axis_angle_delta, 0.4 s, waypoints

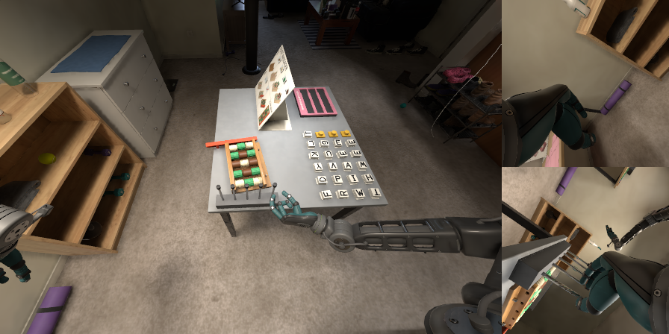R 409 -202 131, 100 7 0, -7 100 0, 27, tips 15 26 124, 24 68 125, 6 68 125, -10 41 66. L 427 545 185, -47 16 -87, -28 -96 -2, 21, tips 15 -21 124, 15 -72 125, 7 -44 74, -10 -41 66. Base. Head -20 57. Camera 225 -24 694, 51 -19 -84, -35 -94 0

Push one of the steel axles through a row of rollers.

right position: 0.1 0.2 0.0; rotation: -0.13 0.26 0.96 0.4; gripper: 2.7; thumb: 0.0 0.0 0.0; index: 0.0 0.1 0.0; middle: 0.0 0.0 -0.1; ring: 0.0 0.0 0.0
left position: 0.0 0.0 0.0; gripper: 2.1; thumb: 0.0 0.0 0.0; index: 0.0 0.0 0.0; middle: 0.0 0.0 0.0; ring: 0.0 0.0 0.0
base: 0.0 0.0 0.0
head: 0.1 0.0
